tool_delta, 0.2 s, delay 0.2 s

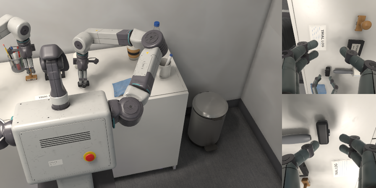R -300 1230 1315, -11 99 -5, 20 -3 -98, 39, tips 0 -28 145, 12 28 146, -12 28 146. L -534 1112 1269, 0 100 0, -23 0 97, 42, tips 0 30 145, 12 -29 146, -12 -29 146. Camera 2104, 1 71 70, 100 -1 0

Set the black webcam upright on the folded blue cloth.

R508489503501502500503t500498500i500500500m500501500 L500500500500500500501t500500500i500499500m500500500
